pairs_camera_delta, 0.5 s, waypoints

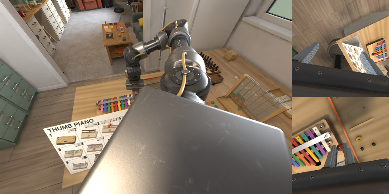R -66 -20 766, 1 62 79, 100 -4 3, 18. L -569 90 210, 0 62 79, 41 -72 56, 110. Head -66 52. Camera 1501, 0 -62 -79

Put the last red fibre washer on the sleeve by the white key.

R: position x=-42 y=-21 z=+14 rotation rx=+0.2 ry=-7.2 rz=-8.8 grip=-18 | L: position x=+0 y=+0 z=+0 | head pan=+0.1 tilt=+0.0
